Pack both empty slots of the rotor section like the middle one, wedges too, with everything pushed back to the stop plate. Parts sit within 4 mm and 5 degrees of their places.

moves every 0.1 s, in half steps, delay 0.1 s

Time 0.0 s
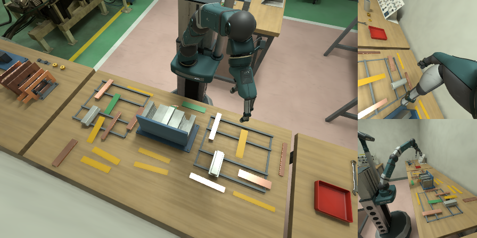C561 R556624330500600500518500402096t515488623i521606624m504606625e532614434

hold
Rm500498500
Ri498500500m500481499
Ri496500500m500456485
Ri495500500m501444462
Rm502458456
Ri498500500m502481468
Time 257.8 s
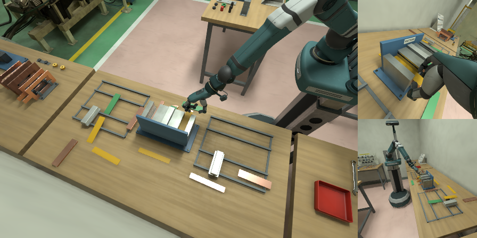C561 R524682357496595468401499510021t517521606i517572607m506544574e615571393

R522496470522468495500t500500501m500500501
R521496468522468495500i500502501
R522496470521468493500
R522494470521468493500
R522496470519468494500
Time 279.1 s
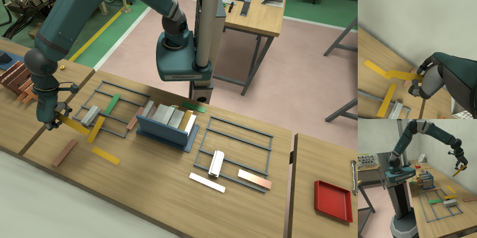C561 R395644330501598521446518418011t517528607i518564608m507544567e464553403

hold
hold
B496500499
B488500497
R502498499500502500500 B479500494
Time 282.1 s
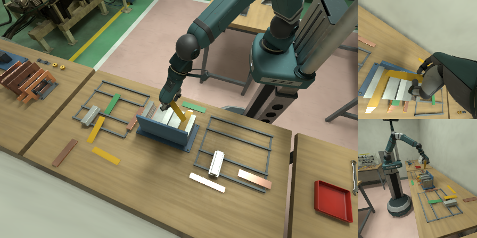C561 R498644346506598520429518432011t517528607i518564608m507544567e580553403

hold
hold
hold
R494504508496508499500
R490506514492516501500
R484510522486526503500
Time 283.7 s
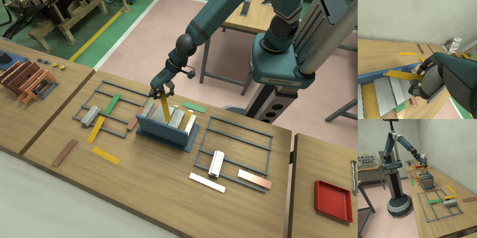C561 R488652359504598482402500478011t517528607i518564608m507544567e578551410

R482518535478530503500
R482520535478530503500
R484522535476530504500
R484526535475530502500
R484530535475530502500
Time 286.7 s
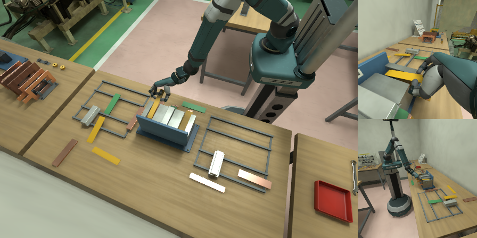C561 R478684378470575441408493538011t517528607i518564608m507544567e558570413

R501542502
R501520502
R503506501
R502504499502498499500
R502504499504498499500
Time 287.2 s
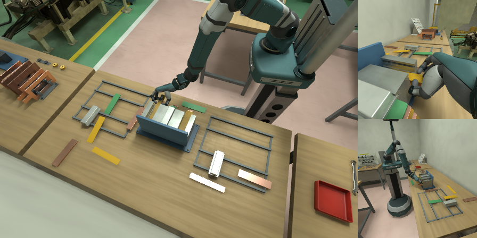C561 R478693378468572439408493539011t517528607i518564608m507544567e554578411

R500502500506496498500
R500502500506496498500
R500502500506496498500
R500508500
R500512500500500500500
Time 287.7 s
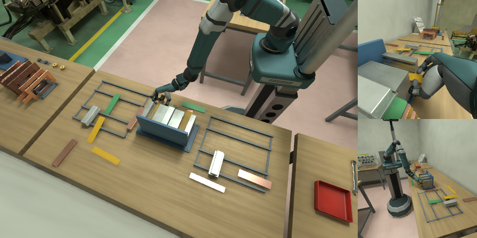C561 R478694378471576441407492537011t517528607i518564608m507544567e554578411

R501516502497502497500
R500516500496504495500
R498516501499502492500
R498514501503502489500
R499508503503500491500
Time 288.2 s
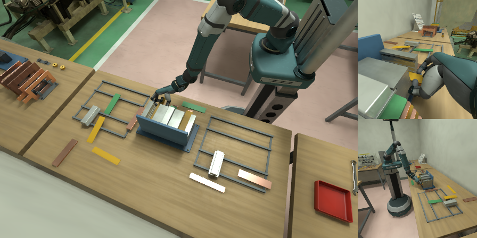C561 R478698378472576441408496538011t517528607i518564608m507544567e553580411

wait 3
Rt499501500i500497499
Rt500501500i500499500
Rt500499500i500501500
R500502500t500496500i500503500
Rt499494500i499506500
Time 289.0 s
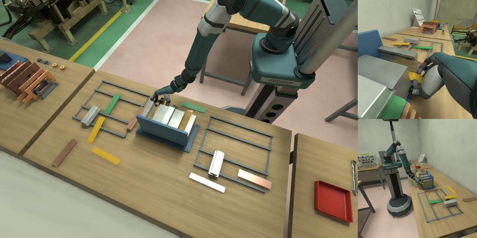C561 R478699378476578442408499538011t517528607i518564608m507544567e553580411

Rt499496500i499506500m500500503
Rm500500505
Rm500500505
Rm500500504
hold
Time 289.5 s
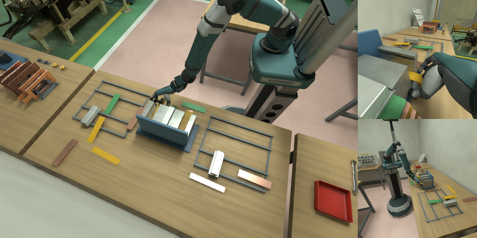C561 R478699378476578442408499538019t516523607i517571608m506544572e553580411

R501500504
R506500513502500499500
R510500524505500496500
R512500530507500496500
R511500528506500498500
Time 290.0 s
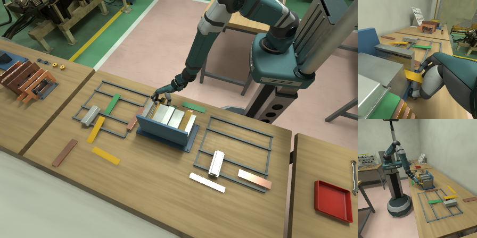C561 R479699381477580444408500538019t516523607i517571608m506544574e553579412

R508500518504500499500
R503500508
hold
hold
Rt501505500i501495500
hold
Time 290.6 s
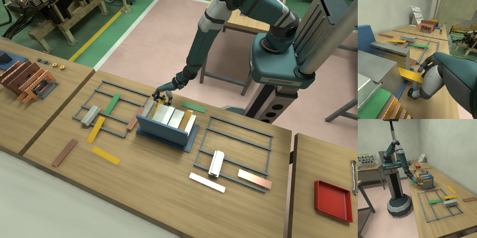C561 R481699385477581446408500538019t516523607i517571608m506544574e553578414

Ri501495500
Ri500495500
Rt500501500i500495500
Rt500497500i500497500
Rt500500499i501499499
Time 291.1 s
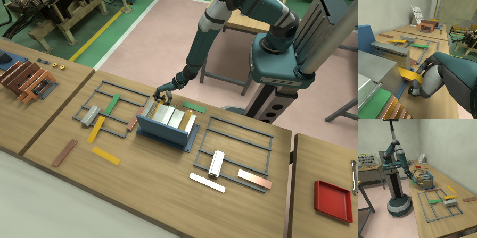C561 R481699385477581446408500538011t517527607i518563608m507544574e553578414

Rt500502498i501498498m500500497
R499500498i500497498
R497498492498500501500t500504499i500496499m500500497
R493498485496500501500t500502500i500496499m500500497
R491500480494500502500t500501500i501497499m500500497
R491500478
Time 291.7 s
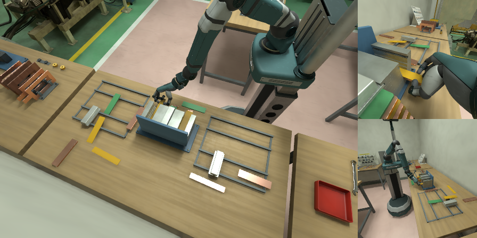C561 R480699383477580445408500538011t517528607i518563608m507544570e553578413

R492500482496500501500t500501499
R494500487496500501500
R496500489
R497498492499500503500
hold
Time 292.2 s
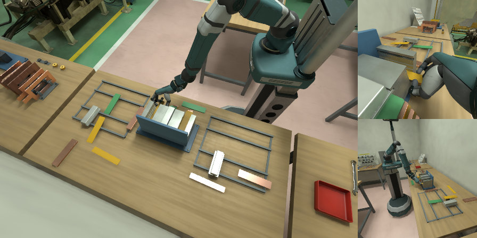C561 R478699379476578442408500538011t517528607i518563608m507544568e553580411

R499500498
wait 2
Ri500498499
Rt501500500i500499500
Rt500498500i500502500
R501502502t500495500i500505500
Rt499491501i499511500m500500502
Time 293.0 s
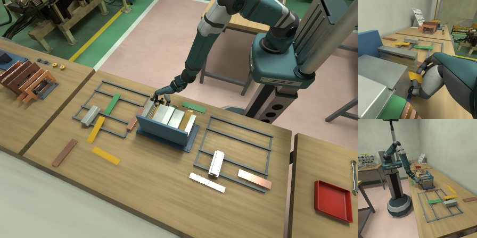C561 R478699378476578442408499538011t518528607i518564608m507544568e553580411

Rt499493501m500500504
Rt499497499m500500505
Ri499501499
Rt500500499m500500502
Rm500500501
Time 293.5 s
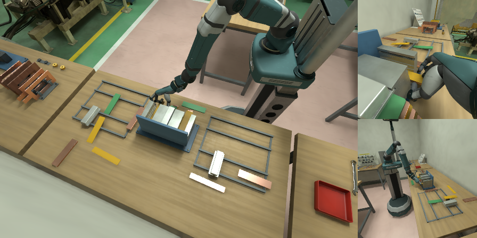C561 R478699378476578442408499538024t516520606i517574608m507543573e553580411

R501496504t500497500i500503500
R507484515502502499500m500500501
R509470528
R494452540504504501500
R473448547506506500500
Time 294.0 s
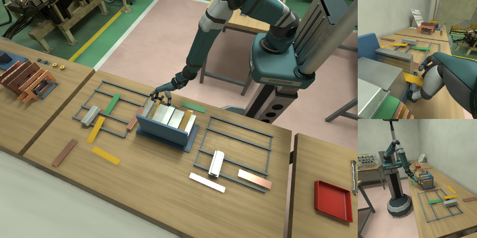C561 R479695382475579443408499539028t517517606i517576607m507543574e554577413

R456468563508508497500
R446494579508510497500
R442510591509512497500
R444514597510510499500
R449512599510510499500
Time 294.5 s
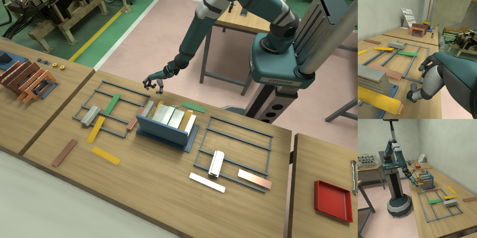C561 R467691401472583451411498546028t517517606i517577607m507543574e554574421

R454512602508512497500
R456512603508512497500
R459512604509510497500
R462512607509510497500
R466512608508510497500
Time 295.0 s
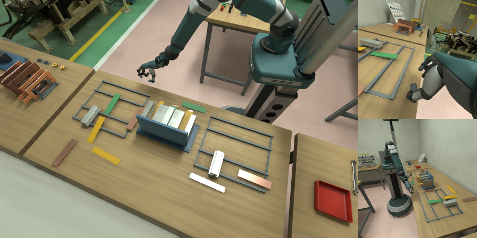C561 R455694426470587460416496554028t517517606i517577607m507543574e549580433

R471512609508510497500
R474512606507510496500
R480508593505508496500
R487508574506506498500
R494504544
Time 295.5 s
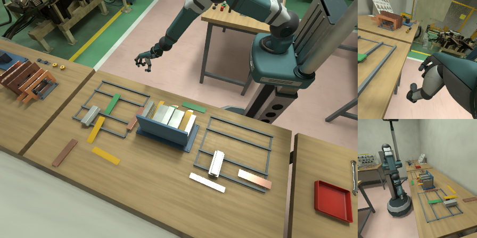C561 R449697451470590468420496560028t517517606i517577607m507543574e547586444

R497502518500502500500
hold
hold
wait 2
R501498502
hold
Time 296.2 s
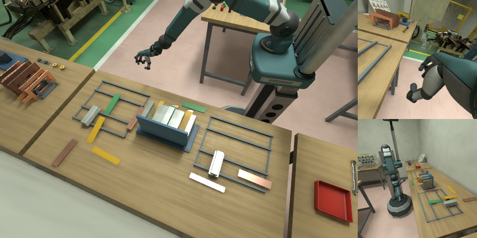C561 R448698455470590469421495562028t517517606i517577607m507543574e547588447

hold
hold
B500500501
B503500509
B509500525
R499500496 B515501544
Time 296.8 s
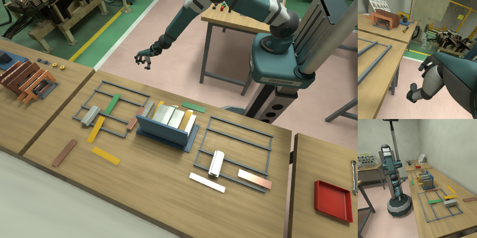C561 R448698454470590468421495561028t517517606i517577607m507543574e547588446

B520501558
B524501566
R500500500 B525502569
B524501568
B521501559
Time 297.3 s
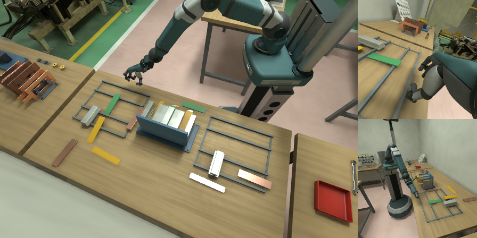C561 R437698416477590463410495544028t517517606i517577607m507543574e535588428

B516501545
B510500530
R501498504 B505500513
R502498506 B509500507
B519500511
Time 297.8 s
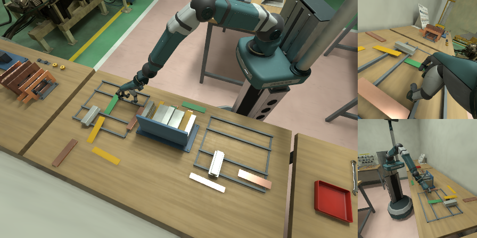C561 R434698388483590460405495531028t517517606i517577607m507543574e529588414

B532501520
R494506496 B543501529
R499502496 B553502536
R499500498 B561502540
B566503544
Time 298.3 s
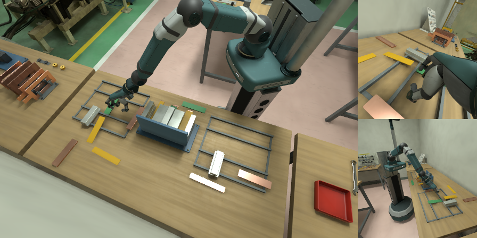C561 R421697370486590459403495523028t517517606i517577607m507543574e514588404

B569503546
B569503546
B566503543
B562503541
B555502536
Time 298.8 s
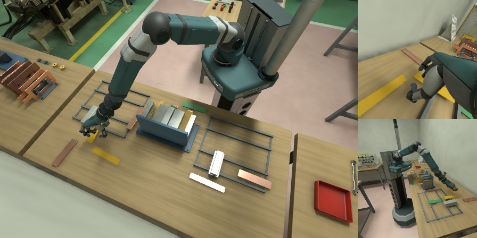C561 R400698331493590457400495507028t517517606i517577607m507543574e486588379

B546502529
B535501523
B523501515
R501498504 B511500506
hold
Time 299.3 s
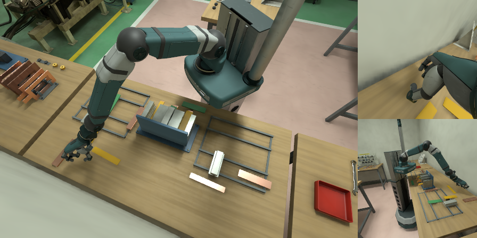C561 R389698304497590457400496497028t517517606i517577607m507543574e471588361

hold
hold
hold
hold
hold
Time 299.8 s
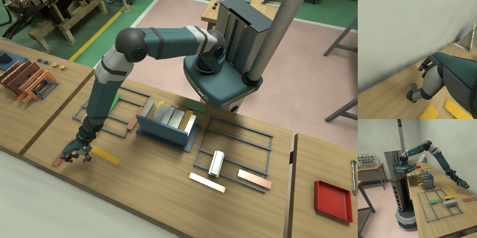C561 R389698304497590457400495497028t517517606i517577607m507543574e470588361

R484504516502502499500
R466508532504504501500
R449512549504506501500
R438514561506508500500
R433516571506508500500
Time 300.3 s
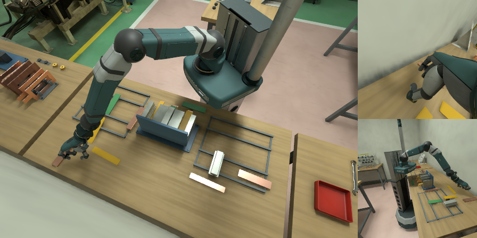C561 R383699310496591459400495499028t517517606i517577607m507543574e468590363

R434514575506508500500
R440514573506508500500
R450512565506506500500
R463508548504504501500
R478504530
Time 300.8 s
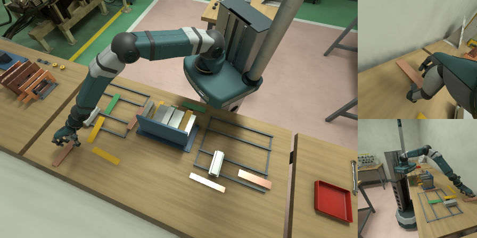C561 R368703327494593464400496506028t517517606i517577607m507543574e462598371

R490502516501502502500
R494500508
R497500505
R499500503
hold
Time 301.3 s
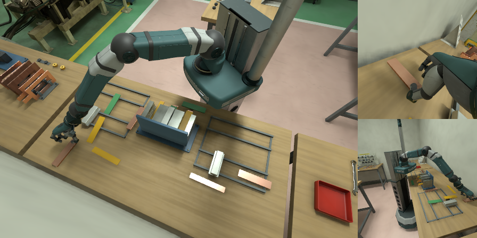C561 R365704331493594466400495507028t517517606i517577607m507543574e460600373

hold
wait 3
R502524499
R503548501
R503552501
R501536502
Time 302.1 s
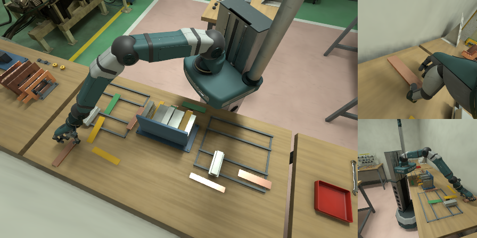C561 R365708331493594466400495507028t517517606i517577607m507543574e460603373

R501518502500500500500
R497506503
R488502508500502500500
R481502513
R476502516500504500500t499500500
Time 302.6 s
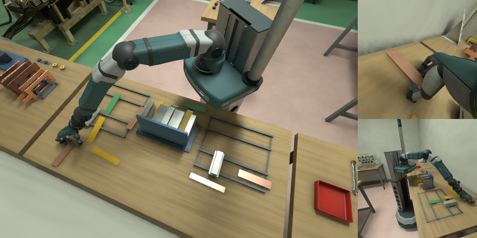C561 R364713332493594466400495507028t517517607i517577607m507543574e459608373

R472500518500504500500
R472500516500504500500t498500500
R475500515
R486498509
R494494502t499500500
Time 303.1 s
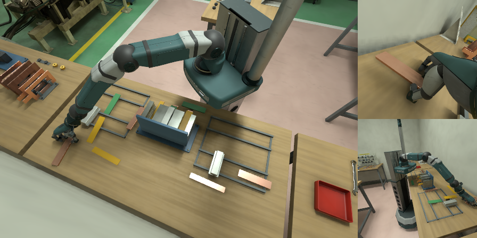C561 R358713336492594466401496510028t516517607i517577607m507543574e458613375

R502478499
R504464499
R502462499
R501474497t501500500
R499486498
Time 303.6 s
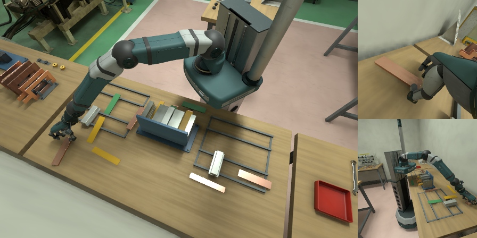C561 R358707336492594466401495511028t515517607i517577607m507543574e458608376

R500492500
hold
hold
hold
hold
hold
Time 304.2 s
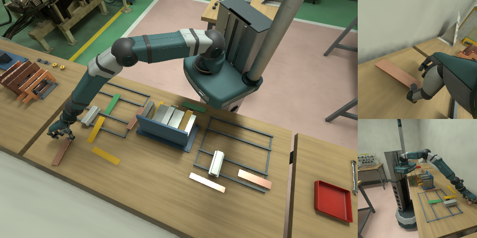C561 R358705336492594466401495510028t516517607i517577607m507543574e458606376

R496498514499504498500
R492494532497508499500
R489490548496512499500
R489490556495514497500
R488490552497512497500
R490492541497510499500
